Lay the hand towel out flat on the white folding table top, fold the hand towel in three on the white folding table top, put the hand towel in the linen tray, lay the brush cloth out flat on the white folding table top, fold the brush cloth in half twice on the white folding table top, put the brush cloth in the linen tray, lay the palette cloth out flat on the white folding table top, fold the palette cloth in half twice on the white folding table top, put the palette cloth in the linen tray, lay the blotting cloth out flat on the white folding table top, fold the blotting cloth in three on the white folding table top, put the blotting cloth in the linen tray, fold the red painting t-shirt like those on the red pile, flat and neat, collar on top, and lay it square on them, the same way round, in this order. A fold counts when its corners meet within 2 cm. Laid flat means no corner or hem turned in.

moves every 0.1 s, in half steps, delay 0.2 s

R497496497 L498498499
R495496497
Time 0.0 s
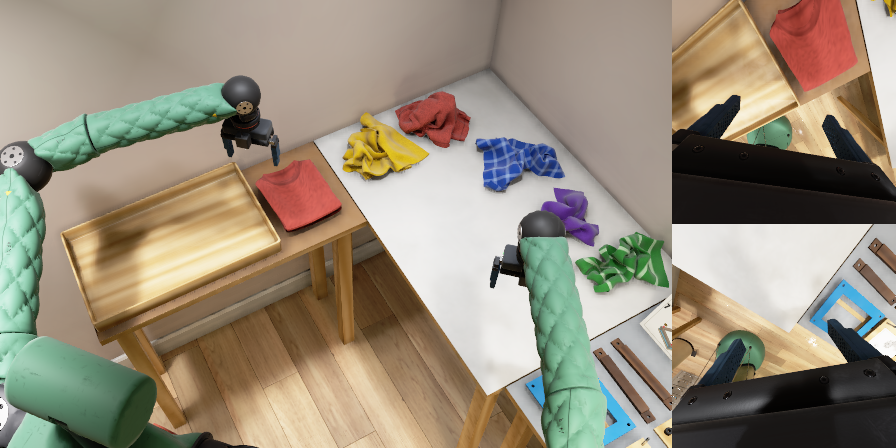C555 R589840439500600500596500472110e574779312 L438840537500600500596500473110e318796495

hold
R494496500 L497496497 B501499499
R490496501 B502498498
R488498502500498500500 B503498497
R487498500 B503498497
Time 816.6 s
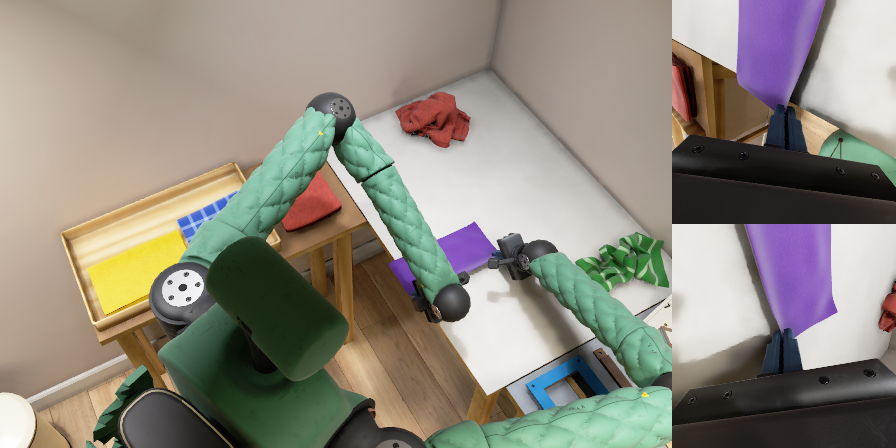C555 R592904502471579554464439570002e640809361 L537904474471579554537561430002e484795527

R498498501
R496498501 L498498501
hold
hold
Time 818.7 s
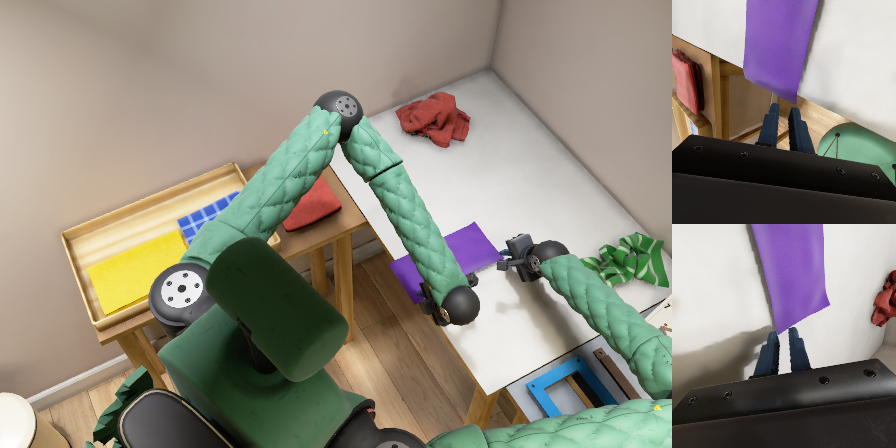C555 R596895496472579554463439570014e642804352 L541895467471579554536561430014e489791524

hold
hold
R505490488498500499505 L494494502500492487505
R512486478495500497500 L489490503501484475500
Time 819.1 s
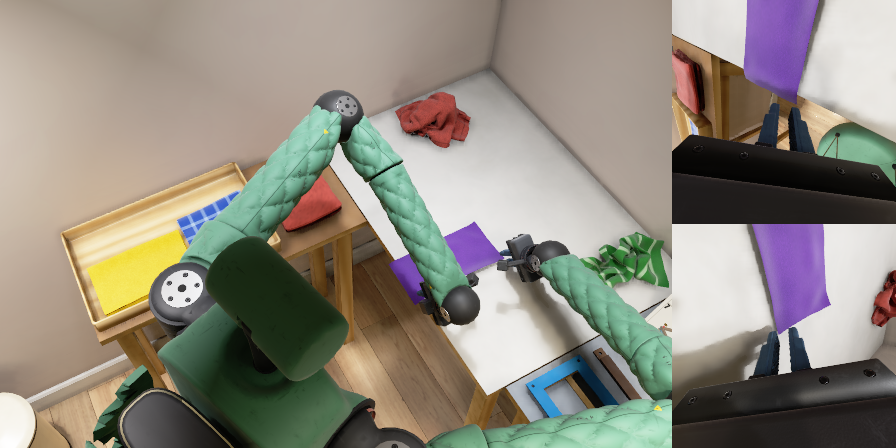C555 R596895496472579554463439570014e642804352 L541895467471579554536561430014e489791524

R515482475493500496500e502486493 L483486507500482471500
R515482475493500496500 L485486507500482471507
R515482475492500494500 L485488507500482471500
R514484471493500496504 L485492507500480471500
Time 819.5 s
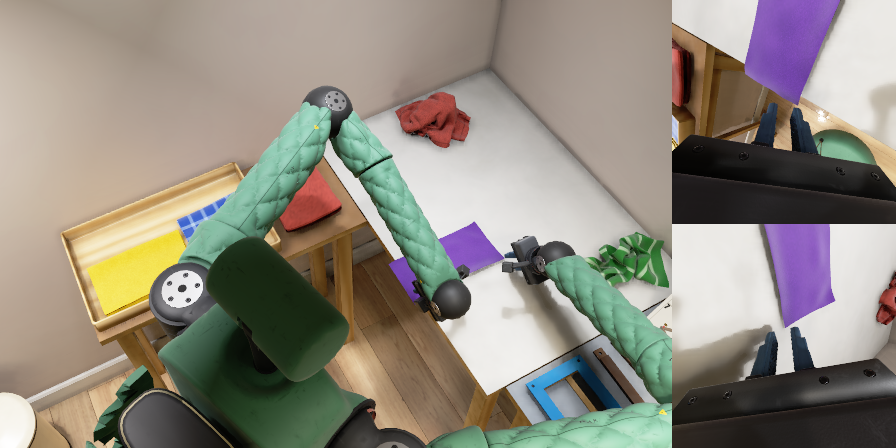C555 R599893491473582551462443573019e643801349 L539893468479583552553554435021e483791527

R515482473493500496500 L486490508500480471500
R517484472491500497500 L487490506500482471504
R515484473490500495500 L487490506500482471500
R514484471492500494504e501486496 L485490507500482471500
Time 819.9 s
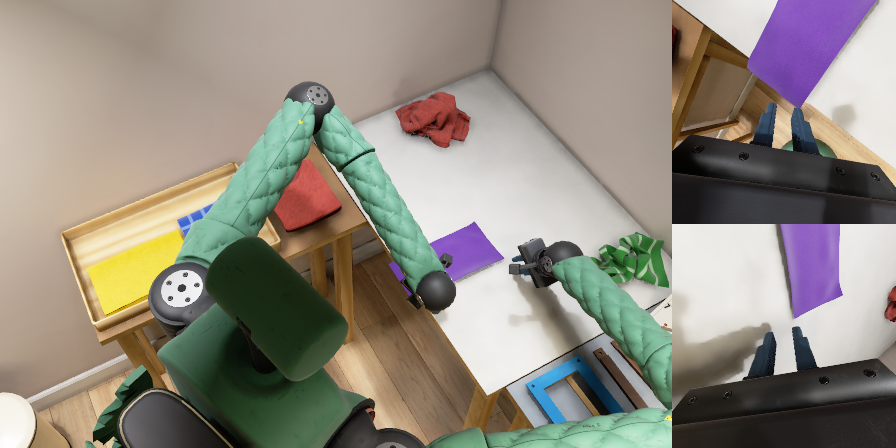C555 R603890485476585546461448576023e643798345 L537892470490586549572540444025e473792532

R514482471493500496500 L484488509500480471500
R516482470493500496503 L483490507500480471505
R515484475493500496500 L487492506500482471500
R515486479493500496500 L490494507498482471500e456512513
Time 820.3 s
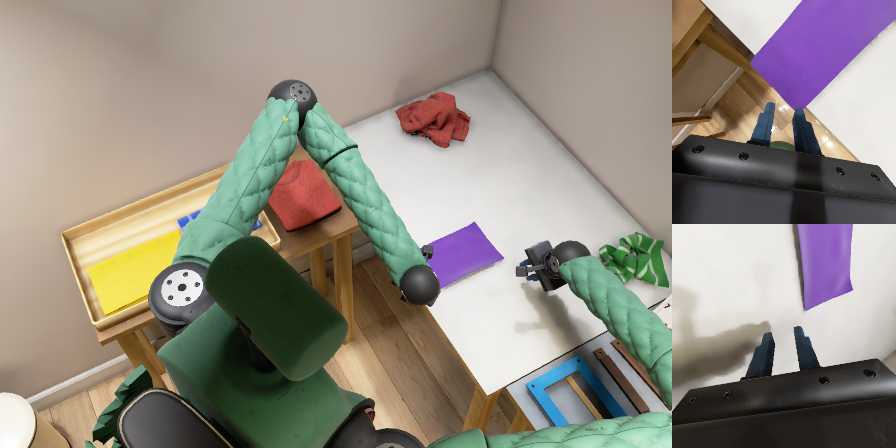C555 R606887479478589541459454579030e644793341 L534890471502588548586523455030e463794536

R509490487495500497500 L488496510494482473500
R503492491 L489500512490480474503
L490506509488480474500
L490508509486482475500
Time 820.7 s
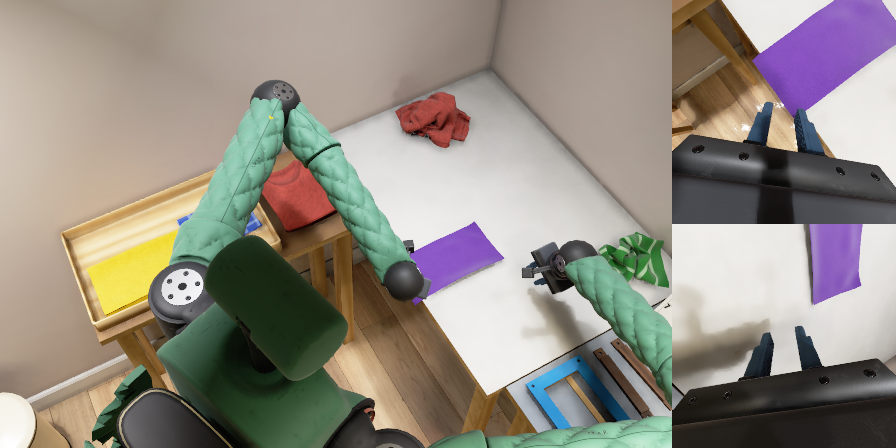C555 R610885476481591538458458580030e644791338 L532889473513588547594504467033e453797539

L491508511486482475500
L493508512486482473503
L495508512486482473500
L493510511486482475500
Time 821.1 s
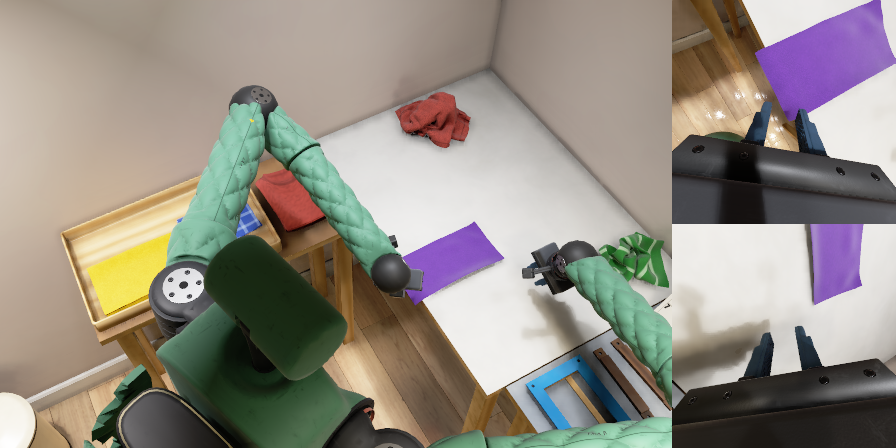C555 R610885475481591538458458580030e644791338 L531891476523589540597484481036e440803541

L493508511486482475500
L491508511486480473503
L491508511486482475500
L493510511486482475500
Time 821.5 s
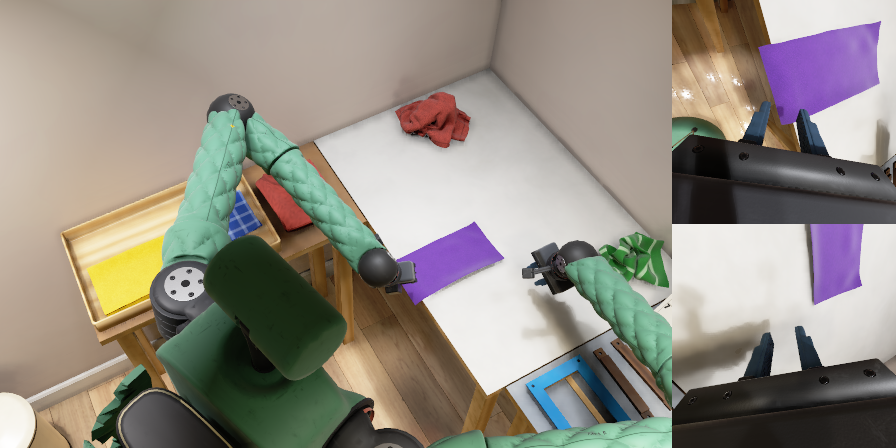C555 R610885475481591538458458580030e644791338 L530893478534587535593465497039e426810542

L492508509486482475500
L492508509486482475503e446528493
L495508510486482475500
L495508510486480473500
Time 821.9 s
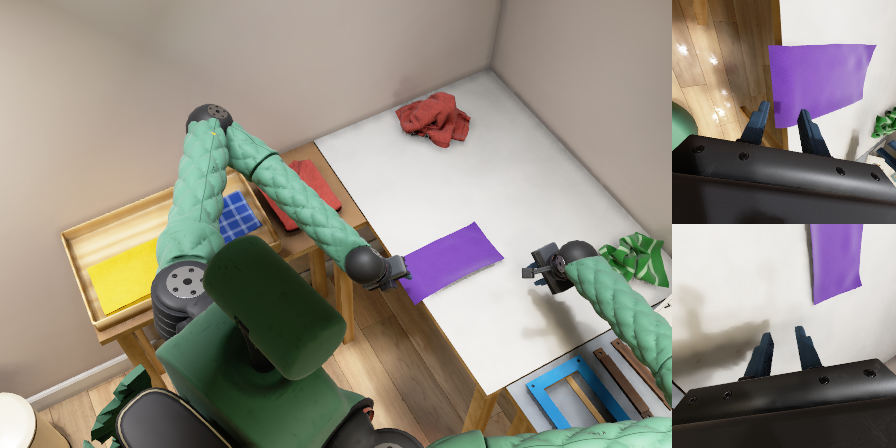C555 R609885475481591537458458580030e644791338 L528895481545583532585449514042e412817541

L495506510486482475500
L494508508487482477500
R499498498 L495504506493490483500
L496500501498496492505
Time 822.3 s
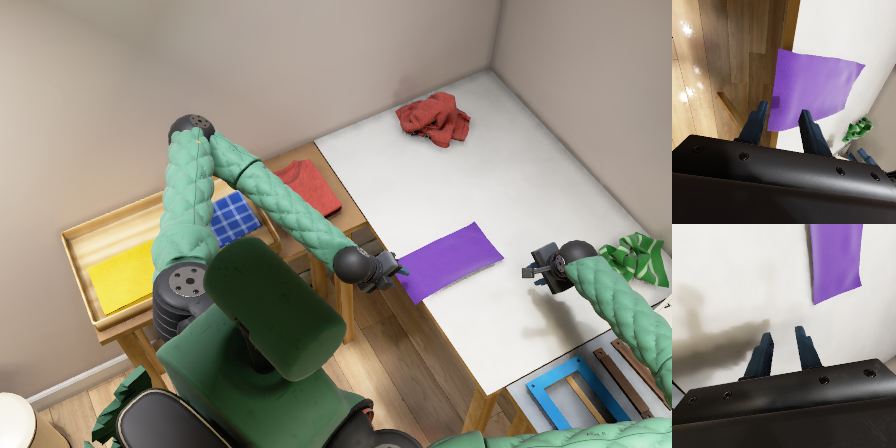C555 R609885475481591538458458580030e644791338 L527898483555578530571437531042e400823539

hold
hold
hold
L499498498500500500497
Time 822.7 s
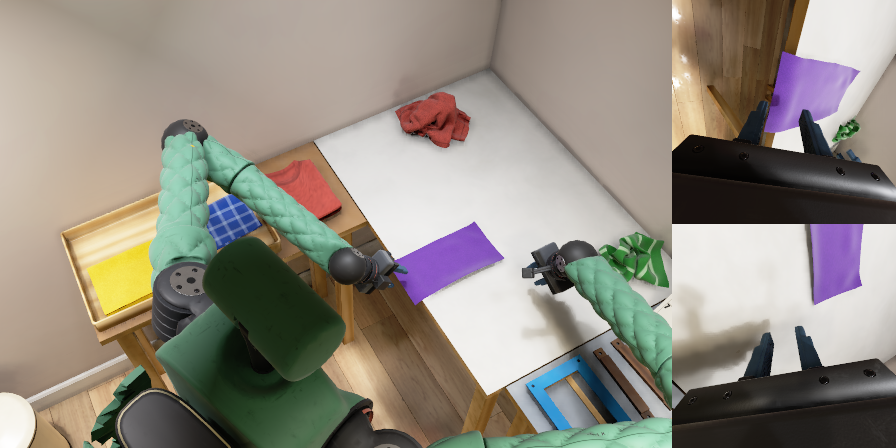C555 R610885475481591537458458580030e644792338 L527898484559575530566434535047e396826538

hold
hold
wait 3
L501498498
hold
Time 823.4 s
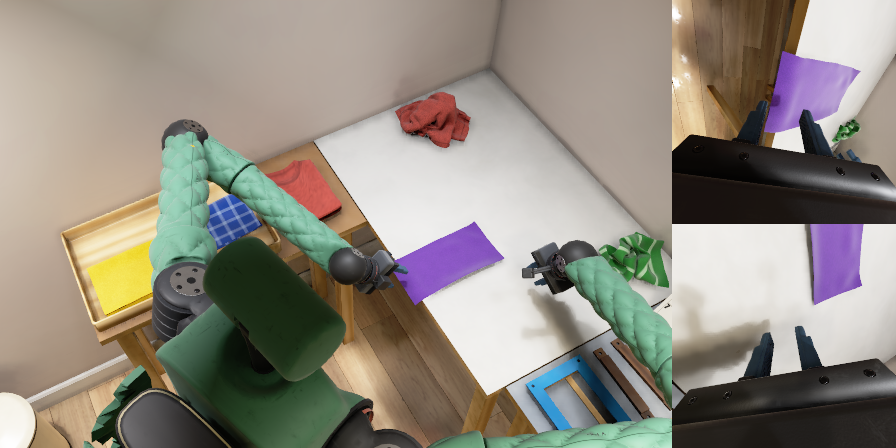C555 R610885475481591537458458580030e644792338 L527898484558575530567434535044e396826538

hold
hold
L498510499500500500511e508500500
L500520500e505514496
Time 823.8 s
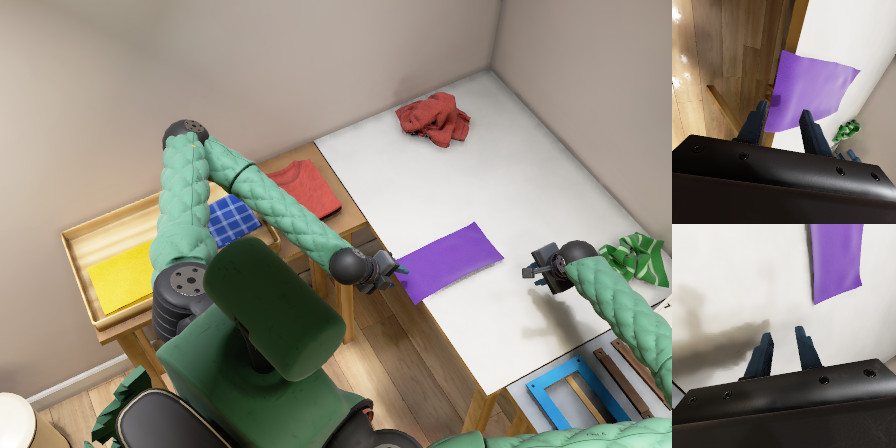C555 R610885475481591537458458580030e644792338 L527898483558575530567434535044e396826538

R499498498 L502526501e489550484
L502524501500500500510e472580471
L504516499e468588464
L503510497e470586461
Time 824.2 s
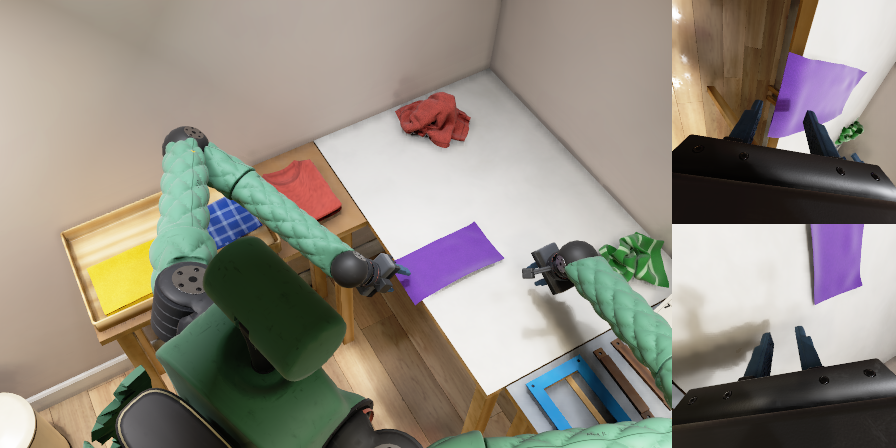C555 R610885475481591537458458580030e644791338 L528903484558576530567435536063e395831536

L502510499e469582459
L502510501e470584455
L506508498502502499500e474590447
L506508498e475596439
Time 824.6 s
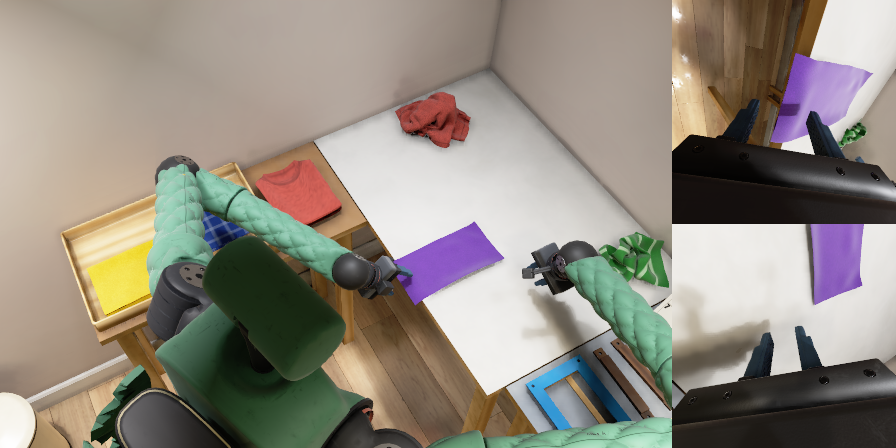C555 R610885475481591537458458580030e644791338 L529906484558576530567435536064e388848528

L501510502e471596431
L503512510e483576443
L517510516502498499500
L532504517
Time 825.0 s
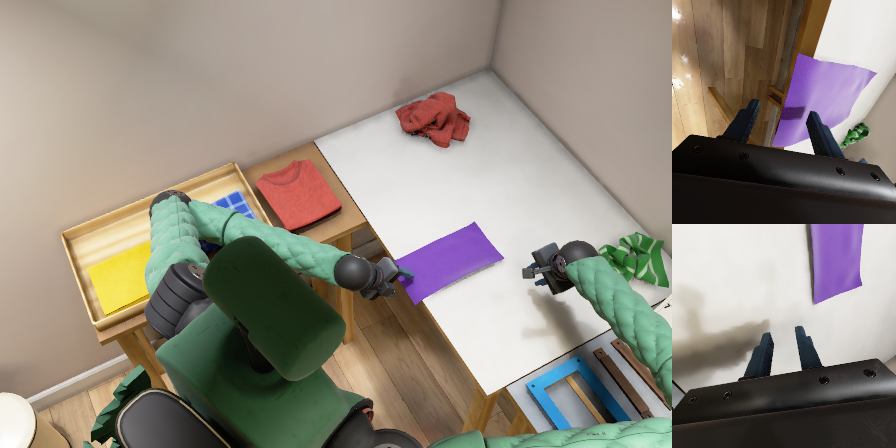C555 R610885475481591538458458580030e644791338 L529908484558576529567435535064e381867516

R500498500 L539500518
L527492513500500500494
L509482502
L494478495499500498487
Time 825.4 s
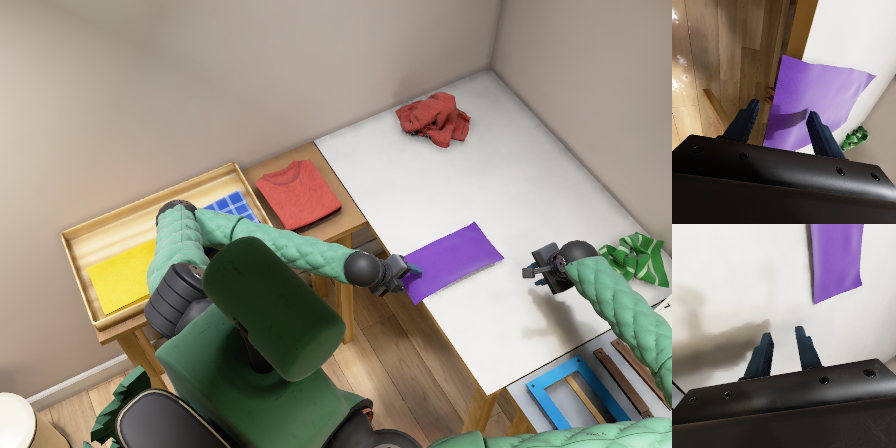C555 R610885476481591537458458580030e644791338 L536910488558576530567435535064e385873512

L488478493
L489478493500500500486
L492478494
L497482497
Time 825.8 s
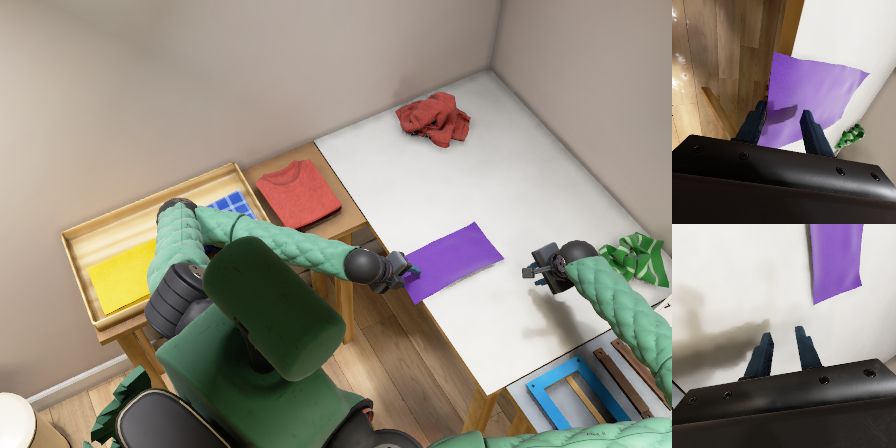C555 R610885475481591538458458580030e644791338 L535906488559575530567434535036e385872513

hold
L499494498
hold
hold
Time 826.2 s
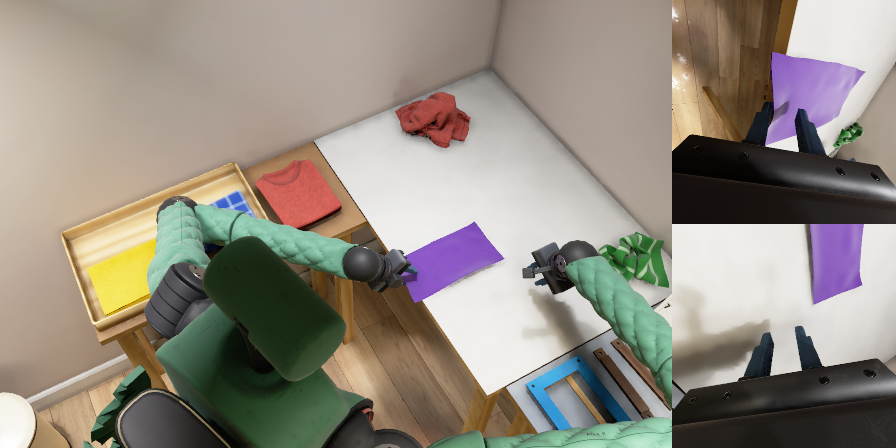C555 R610885475481591537458458580030e644791338 L535903487558576530567435535032e385871514

hold
L498498499502500499494
L498500499
L496500499500500500487
L495500497
L495500497500500500481
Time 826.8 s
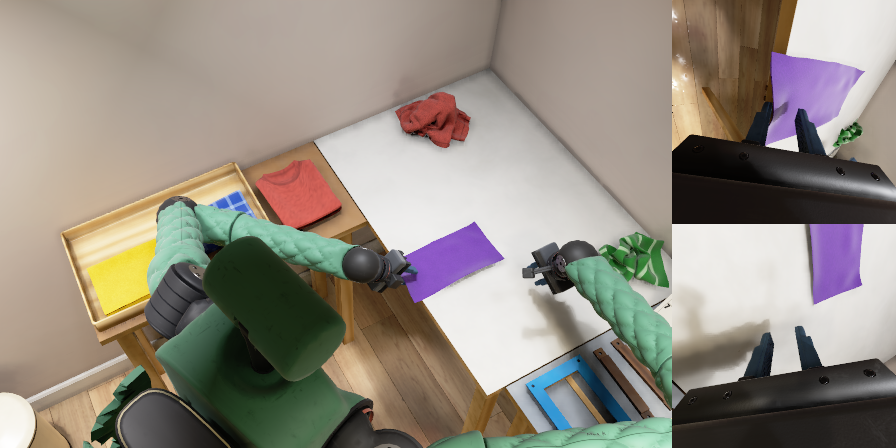C555 R610885475481591537458458580030e644791338 L535903487558575530567434535032e385872514

L495502497
L497502497500500500495
L497502497
L495500497500500500495
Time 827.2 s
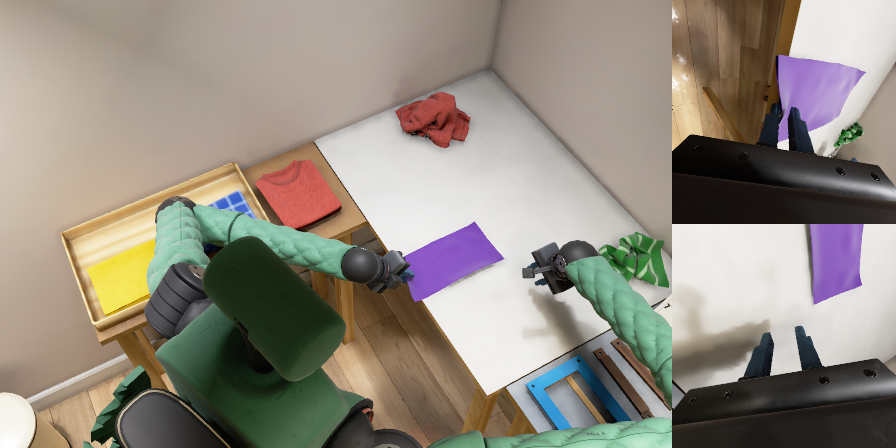C555 R610885475481591537458458580030e644791338 L534904487558575530567434535013e384872514

L495500497
L497500497
hold
hold
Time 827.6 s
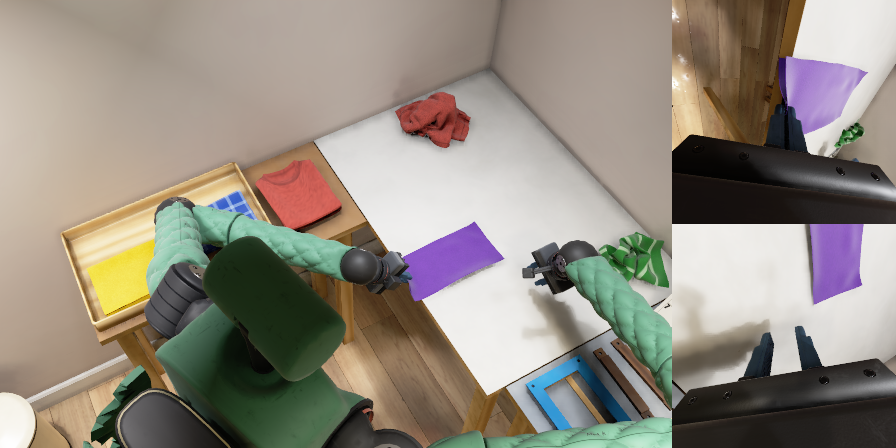C555 R610885475481591537458458580030e644791338 L533904487558575530567434535002e384872513

hold
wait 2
L507480502496500507500
L515464508492500515500
L522454512489500520500
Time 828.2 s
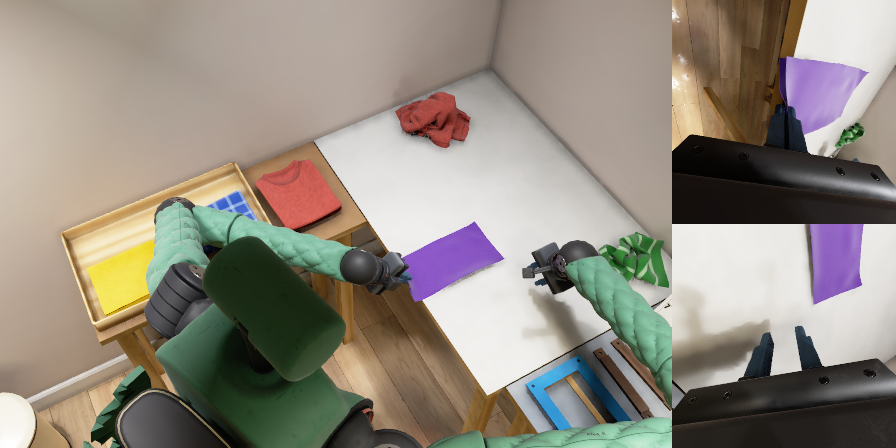C555 R610885475481591537458458580030e644791338 L533905486558576530567435535002e384872513

L522458512488500522500
L522458512488500522500
L522458512488500522500
L525460513490500522500
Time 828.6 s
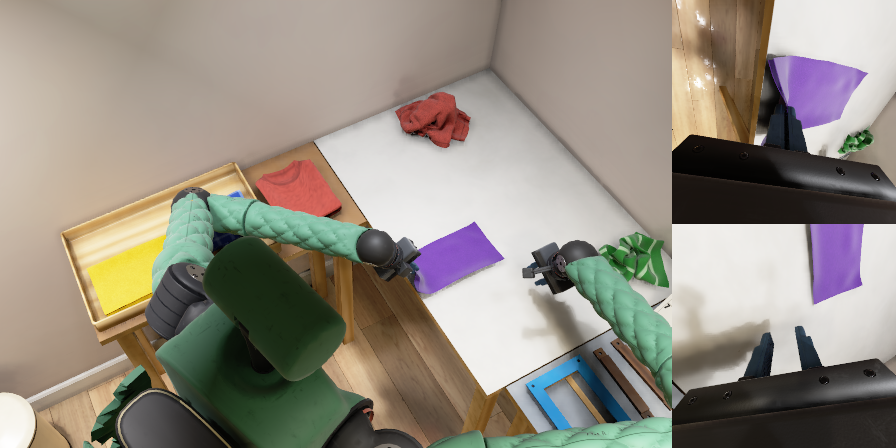C555 R610885475481591537458458580030e644791338 L538896489546586523576448540002e395869519

L527462515490500522500
L529464514488500522500
L531466514488500522500
L533466513488500522500
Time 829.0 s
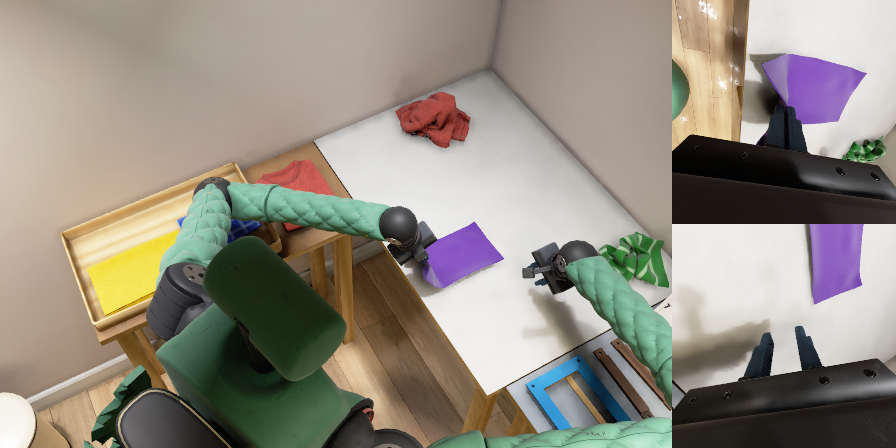C555 R610885475481591537458458580030e644791338 L544888492532593516583464543002e409865523

L534466515489500524500
L532472517487500525500e580462516
L532478517487500525500e575444521
L535482519487500525500e575438521
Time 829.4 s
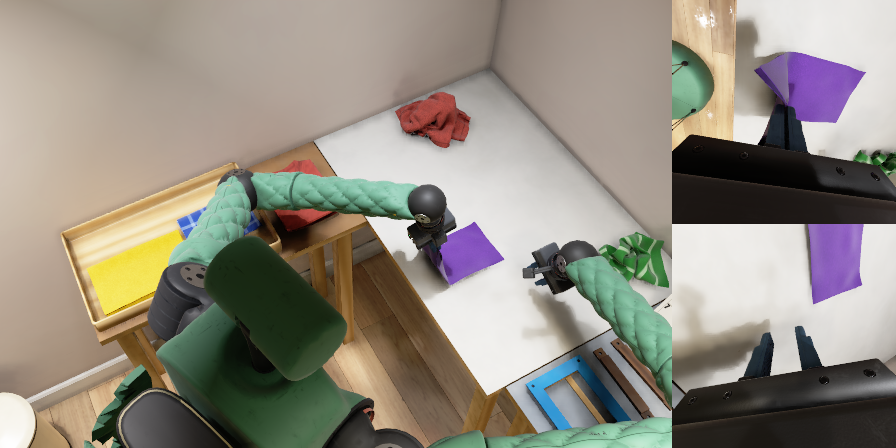C555 R610885475481591537458458580030e644791338 L552882496515599507587483545002e425860526

L535484519487500527500e577438519
L535492519487500525500e575442513
L535498521487500525500e573444507
L535506521487500525500e576448502
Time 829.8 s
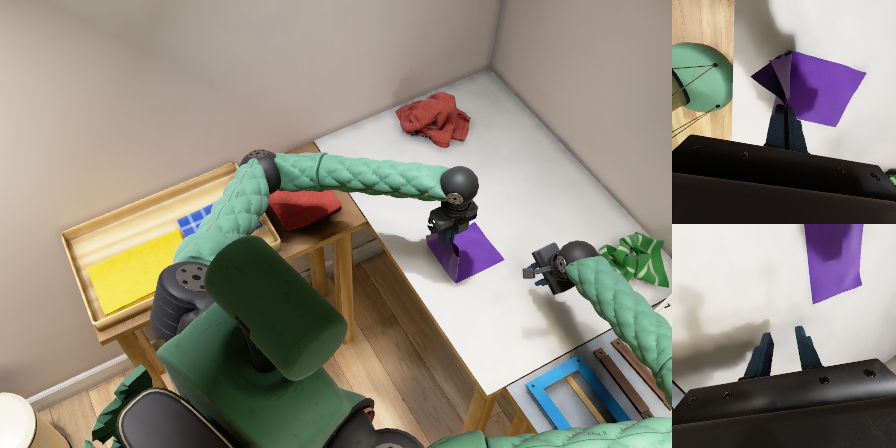C555 R610885475481591537458458580030e644791338 L559879500495600498589505546002e440848531

L535512519489500524500e574454496
L535518519490500522500e575458492
L532520517489500520500e572462489
L528524517491500517500e569466487
